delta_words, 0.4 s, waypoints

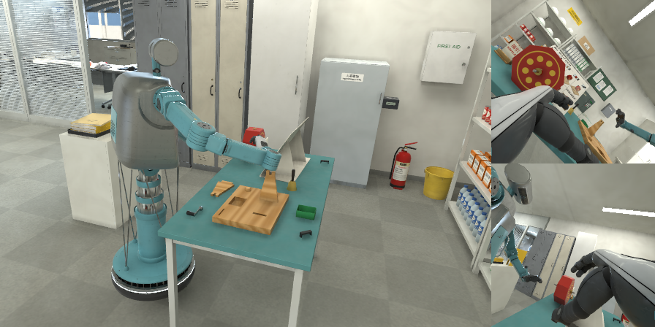R 45 505 1424, -39 60 70, 17 -70 70, 75, tips 15 2 125, 21 92 125, 4 92 125. L -174 645 1900, 13 -13 -98, -99 9 -14, 96, tips 15 12 123, 21 -106 124, 4 -106 125. Base. Camera 756, 2 37 93, 100 -4 0

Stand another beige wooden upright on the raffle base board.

R left 47 away 38 tipnear 6 ccw 19 tipright 17 open 1t500500500i500500500m500500500 L right 0 B500500500
